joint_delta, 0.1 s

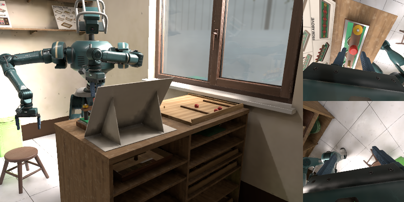R joints 47 83 -91 117 -118 56 -137, 281 -380 683, 0 0 -100, 0 -100 0, 110. L joints 90 12 -81 64 -94 98 -3, 556 51 944, 0 0 -100, -82 -58 0, 44. Torso joints 333. Base. Camera 1866 144 1244, -96 14 -25, 15 99 2

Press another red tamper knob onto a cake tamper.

R500500500501499501501500 L513541511550514521516503
